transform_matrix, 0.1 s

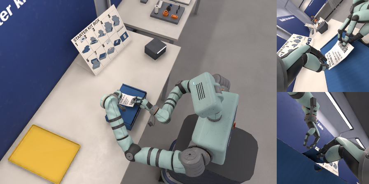R 528 -20 903, 93 -4 -37, 36 -17 92, 0, tips 14 33 104, 22 39 105, 3 43 105. L 610 16 919, 2 -9 -100, -20 98 -9, 8, tips 12 -29 105, 17 -50 105, 4 -50 105. Base. Camera 234 584 2137, 21 -47 -86, -91 -41 0
right matrix: 0.096 0.356 0.930 0.528 0.985 -0.167 -0.038 -0.020 0.142 0.920 -0.366 0.903; gripper: 0.000; thumb: 0.014 0.033 0.104; index: 0.022 0.039 0.105; middle: 0.003 0.043 0.105
left matrix: -0.980 -0.199 0.025 0.610 -0.200 0.976 -0.089 0.016 -0.007 -0.093 -0.996 0.919; gripper: 0.008; thumb: 0.012 -0.029 0.105; index: 0.017 -0.050 0.105; middle: 0.004 -0.050 0.105
base: 0.000 0.000 0.000

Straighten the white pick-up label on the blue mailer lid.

right matrix: 0.095 0.356 0.930 0.528 0.985 -0.167 -0.037 -0.020 0.142 0.920 -0.366 0.903; thumb: 0.019 0.051 0.096; index: 0.016 0.029 0.100; middle: 0.004 0.037 0.102
left matrix: -0.995 -0.101 0.010 0.612 -0.101 0.993 -0.053 0.001 -0.005 -0.054 -0.999 0.914; gripper: 0.009; index: 0.017 -0.050 0.106
